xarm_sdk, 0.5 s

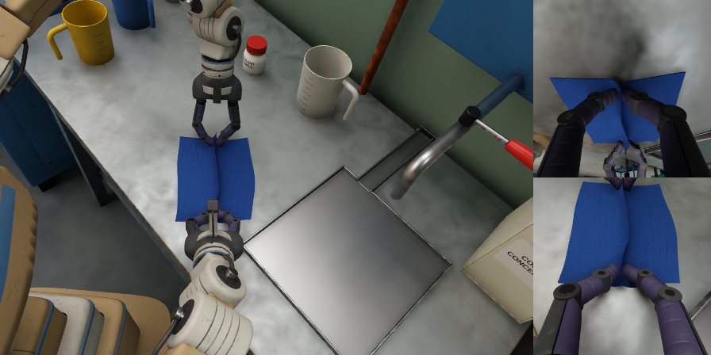R 366 242 814, -8 79 -60, 99 10 0, 0, tips 0 -9 147, 0 7 148. L 348 412 817, 4 -34 -94, 99 10 0, 0, tips 0 6 146, 0 -9 146. Camera 402 -98 1490, 7 54 -84, 99 5 12
right.set_servo_cartesian([366.4, 241.9, 814.0, 179.9, -52.8, 95.9])
right.set_gripper_position(0)
right.move_thumb(0.0, -9.4, 146.6)
right.move_index(0.0, 6.7, 148.0)
left.set_servo_cartesian([348.1, 412.0, 816.9, 179.9, 20.2, 95.7])
left.set_gripper_position(0)
left.move_thumb(0.0, 5.7, 146.5)
left.move_index(0.0, -9.1, 146.3)

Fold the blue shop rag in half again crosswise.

right.set_servo_cartesian([369.0, 241.1, 841.6, 170.7, -51.7, 103.2])
right.move_thumb(0.0, 19.5, 129.1)
right.move_index(0.0, -35.4, 117.5)
left.set_servo_cartesian([351.7, 413.2, 843.2, 173.9, 20.0, 93.7])
left.move_thumb(0.0, -22.6, 128.0)
left.move_index(0.0, 29.6, 120.4)
